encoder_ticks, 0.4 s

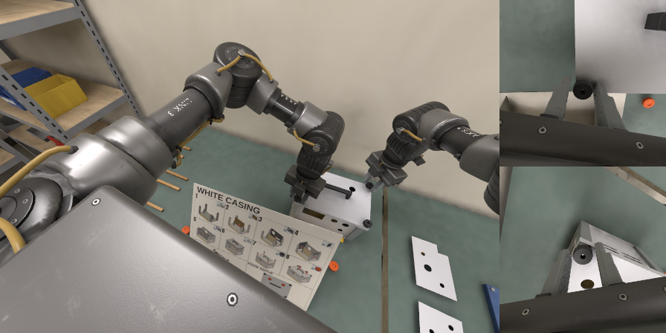R joints 89 4 -116 45 -71 17 1, 658 -158 156, 0 -1 -100, -72 -70 0, 33. L joints 93 5 -113 96 -67 1 -6, 481 52 155, 0 0 -100, -11 -99 0, 32. Torso joints 888. Base. Camera 116 37 728, 54 31 -78, 49 -87 0
3062,2089,728,2563,1246,2243,2056,33,3109,2105,757,3141,1288,2058,1979,32,888,0,0,2048

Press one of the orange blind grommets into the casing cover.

3077,2095,739,2580,1231,2241,2068,36,3126,2111,768,3156,1279,2069,1985,36,888,0,0,2048
